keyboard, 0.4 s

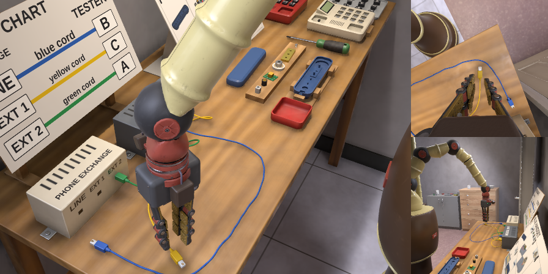R -53 655 487, 0 100 0, -80 0 -60, 24. Camera 716, 0 66 75, 100 -1 0

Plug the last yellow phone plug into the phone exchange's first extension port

> a1 f8 s1
